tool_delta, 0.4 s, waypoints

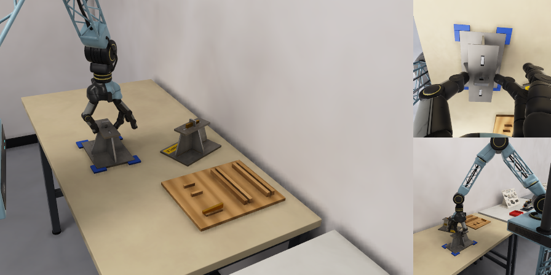R -321 681 1298, 0 100 2, 86 -1 52, 52, tips 0 -40 175, 30 95 176, 0 35 178, -30 94 177. Camera 1614, 3 48 88, 100 -6 0

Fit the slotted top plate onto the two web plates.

R500500502500500500504t500497500i500500500m500501500r500501500
